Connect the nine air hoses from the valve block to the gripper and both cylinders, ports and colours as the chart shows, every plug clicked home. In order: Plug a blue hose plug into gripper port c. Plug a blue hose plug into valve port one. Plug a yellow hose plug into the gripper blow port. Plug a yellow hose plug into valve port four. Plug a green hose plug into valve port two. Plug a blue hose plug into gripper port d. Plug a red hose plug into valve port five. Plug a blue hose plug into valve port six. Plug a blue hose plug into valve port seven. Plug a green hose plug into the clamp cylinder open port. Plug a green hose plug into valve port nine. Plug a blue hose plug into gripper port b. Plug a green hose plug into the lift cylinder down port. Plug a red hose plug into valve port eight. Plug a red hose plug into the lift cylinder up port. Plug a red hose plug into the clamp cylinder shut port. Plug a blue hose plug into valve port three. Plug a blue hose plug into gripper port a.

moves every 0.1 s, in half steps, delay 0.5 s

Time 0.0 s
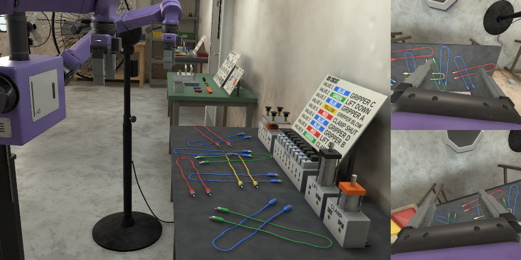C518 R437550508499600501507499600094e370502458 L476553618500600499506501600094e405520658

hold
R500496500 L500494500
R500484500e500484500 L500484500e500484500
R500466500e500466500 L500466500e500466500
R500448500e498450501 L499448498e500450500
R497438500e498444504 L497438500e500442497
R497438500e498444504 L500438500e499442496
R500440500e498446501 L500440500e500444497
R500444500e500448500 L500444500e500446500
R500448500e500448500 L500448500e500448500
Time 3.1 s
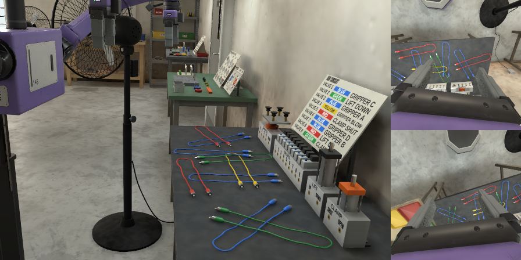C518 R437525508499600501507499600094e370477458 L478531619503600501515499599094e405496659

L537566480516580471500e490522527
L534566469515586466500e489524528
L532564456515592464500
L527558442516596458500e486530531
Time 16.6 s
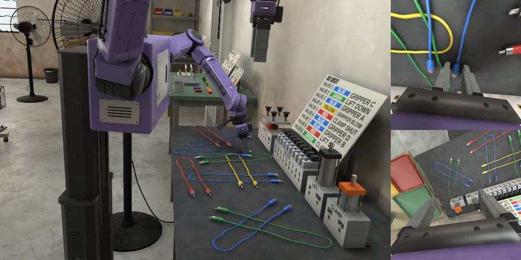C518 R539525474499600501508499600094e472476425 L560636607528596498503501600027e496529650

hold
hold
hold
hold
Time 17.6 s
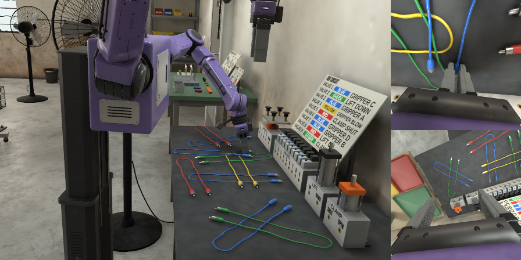C518 R539525474499600501508499600094e472476425 L560636607528596498503501600012e496529650

L545476524500486500500
L548484531500486500500
L543490541500488500500
L528492551500492500500
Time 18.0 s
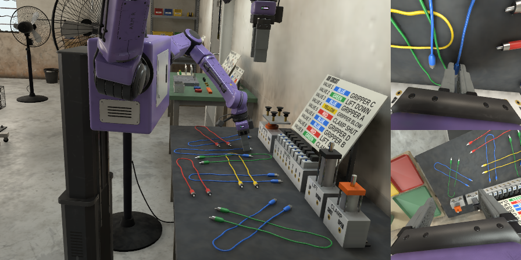C518 R539525475499600501508499600094e472476425 L561632607528596498502502600012e494529650

L514496562e472518513
L504500569
L498502571500498500500
L500502570
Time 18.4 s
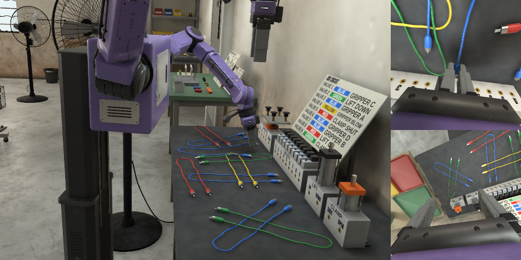C518 R539525474499600501508499600094e472476425 L568628611528596500495502600012e496526649

L501504569
L508504564
L511504559
L515504546
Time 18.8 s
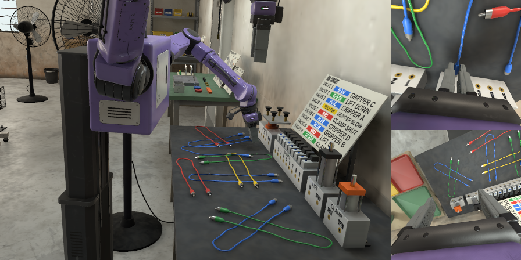C518 R539525474499600501508499600094e472477425 L571628622528596500492502600012e493528651

L512504533
L510502517
hold
L501500502
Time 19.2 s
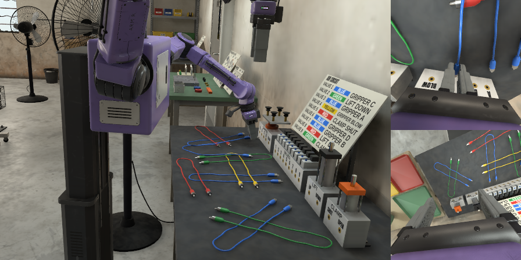C518 R539525475499600501508499600094e472477425 L571628632528596500491502600012e487533653

hold
hold
hold
hold
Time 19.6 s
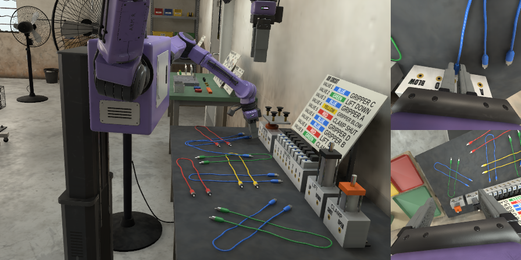C518 R539525475499600501508499600094e471477425 L574629639528596501491502600012e488533653

hold
hold
hold
L503500500
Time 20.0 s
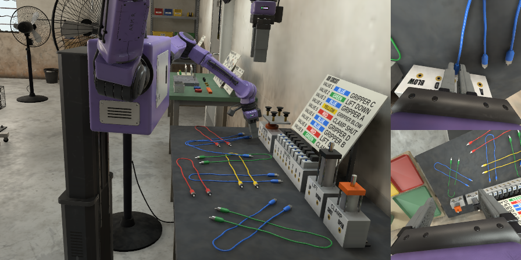C518 R539525475499600501508499600094e471477425 L574629639528596501491502600012e488532653

L507500500
L510500500
L511500502
L511500502
L511498502
L507498500
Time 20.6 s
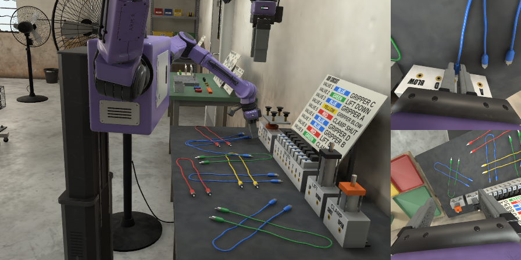C518 R539525475499600501508499600094e471477425 L574629639528596501491502600012e488532653

L506498501
L506500501
L506500501
hold
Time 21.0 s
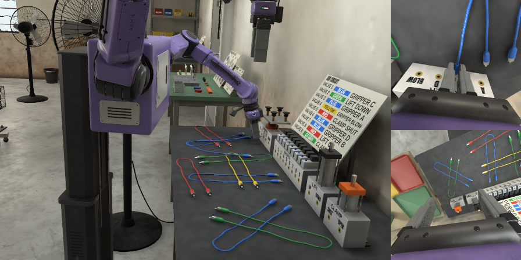C518 R539525474499600501508499600094e471477425 L576629639528596501491502600012e491531652

L504500499
hold
L504498499
L504498499
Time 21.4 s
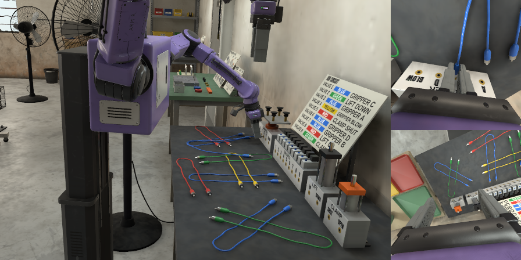C518 R539525475499600501508499600094e471477425 L577629639528596501491502600012e493530651

L506498501
L506498501
L506500501
L506500501
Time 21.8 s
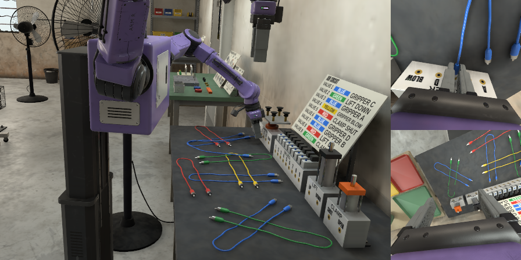C518 R539525474499600501508499600094e471477425 L578629639528596501491502600012e494529650

L508500501
hold
L508500501
L508500501
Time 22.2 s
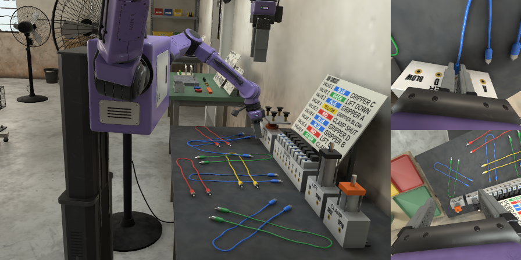C518 R539525475499600501508499600094e472477425 L578629639527596501491502600012e495529650

L511498502
hold
L511498502
L514498502
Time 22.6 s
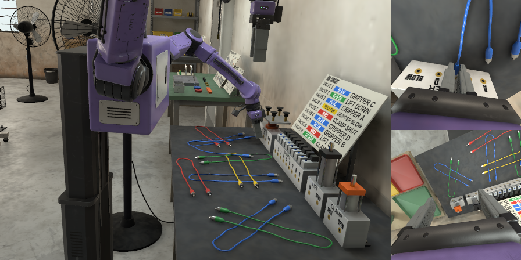C518 R539525474499600501508499600094e472477425 L578629639527596501491502600012e495529650

hold
L514500502
L514500502
hold
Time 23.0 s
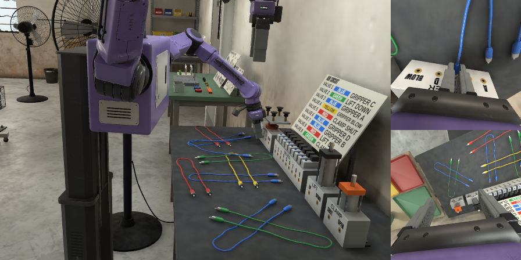C518 R539525474499600501508499600094e472477425 L579629639527596501491502600012e496528649

hold
hold
hold
hold
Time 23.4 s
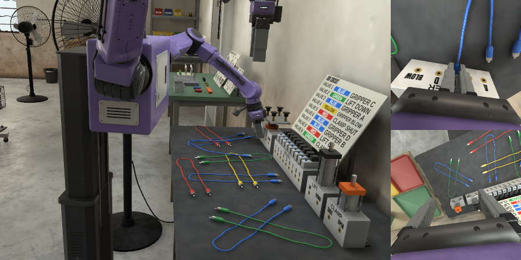C518 R539525474499600501508499600094e472477425 L579629639527596501491502600012e497528649

L503500500
L500500500
L497500500
hold
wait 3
